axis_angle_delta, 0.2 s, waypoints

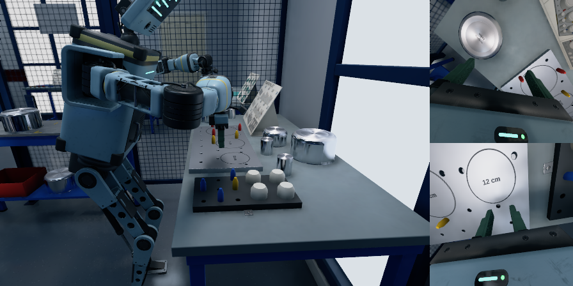R 427 -159 93, 1 0 -100, 0 -100 0, 35. L 411 464 188, 14 10 -99, 57 -82 0, 110. Base. Camera 361 -1017 406, 4 94 -34, 100 -5 -1

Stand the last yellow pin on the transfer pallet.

right position: 1.2 -10.5 0.0; rotation: -0.86 0.48 -0.16 0.3
left position: 0.0 0.0 -0.1; rotation: 0.99 0.14 -0.01 0.5
base: 0.0 -0.1 0.0
